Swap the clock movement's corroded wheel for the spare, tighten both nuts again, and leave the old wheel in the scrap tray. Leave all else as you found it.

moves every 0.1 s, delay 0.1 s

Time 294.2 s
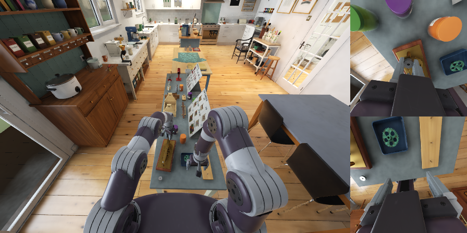C545 R533687324500600500600500500094e537562307 L488695387499600499574500432025e474599332

L500499499500523499500
L500499499500523499500
L500498499500524500500
L500498499500523500500
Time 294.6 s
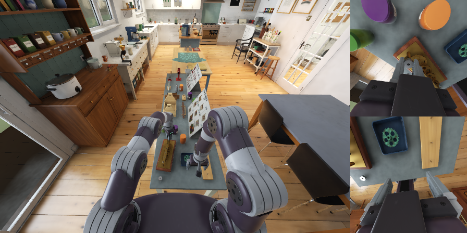C545 R533687324500600500600500500094e537562306 L488695387500600500546500411025e473599332

L500498499500523500500
L500498499500523500500
L500498499500523500500
L500498499500523500500
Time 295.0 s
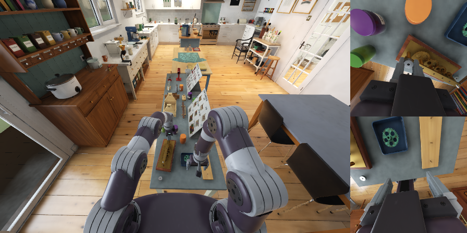C545 R533687324500600500600500500094e537562306 L488695387499600500514500401025e474599332

L500498499500524500500
L500498499500524500500
L500498499500523500500
L500498499500523500500
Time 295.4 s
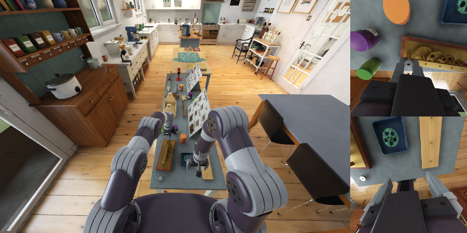C545 R533687324500600500600500500094e537562306 L488695387499600500479500402025e474599332

L500498499500523500500
L500498499500523500500
L500498499500523500500
L500498499500522500500
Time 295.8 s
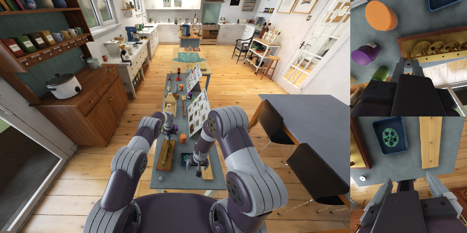C545 R533687324500600500600500500094e537562306 L488695388499600500447500415025e474599332

L500498499500514500500
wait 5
L500497499
hold
hold
L500497499500500500515
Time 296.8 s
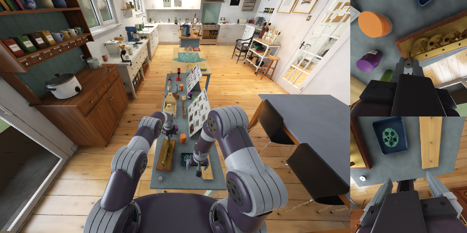C545 R533687324500600500600500500094e537562306 L488695387499600500434500425025e474598332

L500497499500500500510
hold
hold
L500500498500493500500
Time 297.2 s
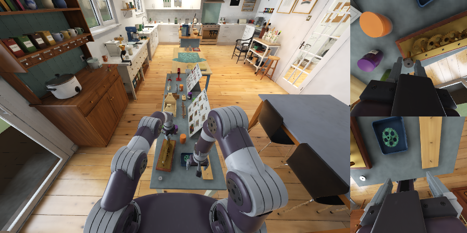C545 R533687324500600500600500500094e537562307 L488695388499600500434500425035e474598332

L500499498500480500500
L500499499500466500500
L499499499500454500500
L499499499500446500500
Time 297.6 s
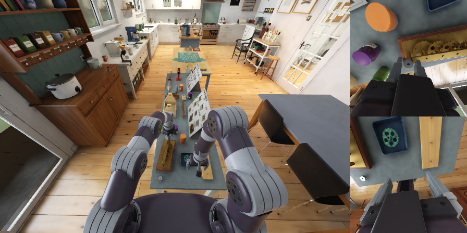C545 R533687324500600500600500500094e537562306 L488695388499600500456500410035e474598332

L500499498500444500500
L500499499500444500500
L500499499500444500500
L499499499500444500500
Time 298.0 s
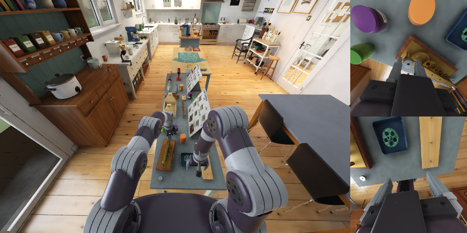C545 R533687324500600500600500500094e537562306 L488695387499600500534500406035e474598332

L499499498500444500500
L500499498500444500500
L500499499500444500500
L500499499500444500500
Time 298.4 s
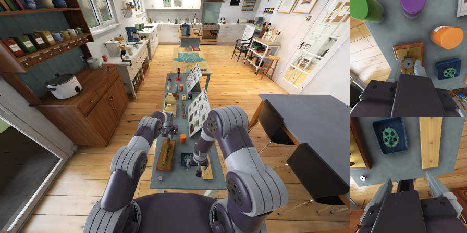C545 R533687324500600500600500500094e537562306 L488695387500600499592500461035e473598332

L500499499500444500500
L500499499500444500500
L500499499500444500500
L500499499501444500500
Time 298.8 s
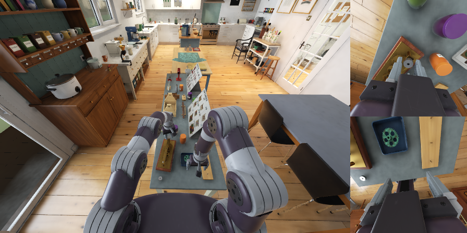C545 R533687324500600500600500500094e537562306 L488695387500600499591500542035e473599332

L499499499501444500500
L500499499500444500500
L500499499500444500500
L500499499500449500500
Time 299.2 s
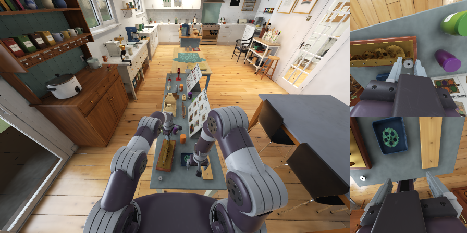C545 R533687324500600500600500500094e537562307 L488695387500600500531500595035e473598332

L500499499500459500500
L500499499501472500500
L500499499501487500500
hold
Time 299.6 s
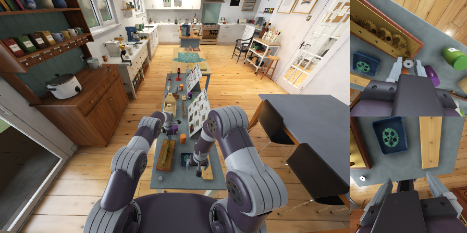C545 R533687324500600500600500500094e537562306 L488695387500600500471500596035e473598332

hold
L499499499500500500486
hold
hold
